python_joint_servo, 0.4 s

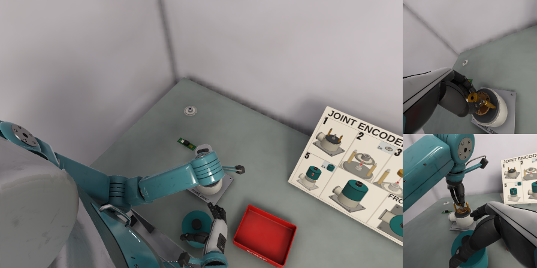R joints -1 29 -47 122 20 -37 61, 286 30 125, -13 78 -62, 99 17 0, 96, tips 15 -12 123, 21 106 124, 5 106 126. L joints 17 -4 -31 101 -37 -115 80, 416 153 119, 0 0 -100, -41 -91 0, 20, tips 15 -29 124, 24 -63 125, 6 -64 125. Torso joints 450. Base. Camera 189 -201 893, 31 50 -81, 79 -61 -7
right.servo_j([-0.012, 0.509, -0.827, 2.125, 0.351, -0.640, 1.067])
right.gripper.move(0.096)
right.move_thumb(0.015, -0.012, 0.123)
right.move_index(0.021, 0.106, 0.124)
right.move_middle(0.005, 0.106, 0.126)
left.servo_j([0.304, -0.074, -0.534, 1.759, -0.640, -2.011, 1.398])
left.gripper.move(0.020)
left.move_thumb(0.015, -0.029, 0.124)
left.move_index(0.024, -0.063, 0.125)
left.move_middle(0.006, -0.064, 0.125)
torso.move(0.450)
base.move(0.000, 0.000, 0.000)

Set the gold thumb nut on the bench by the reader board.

right.servo_j([-0.012, 0.508, -0.826, 2.128, 0.350, -0.643, 1.068])
right.move_thumb(0.016, -0.012, 0.123)
right.move_index(0.021, 0.105, 0.124)
left.servo_j([0.299, -0.056, -0.538, 1.845, -0.629, -2.010, 1.279])
left.gripper.move(0.005)
left.move_thumb(0.017, -0.048, 0.118)
left.move_index(0.023, -0.054, 0.123)
left.move_middle(0.005, -0.054, 0.121)
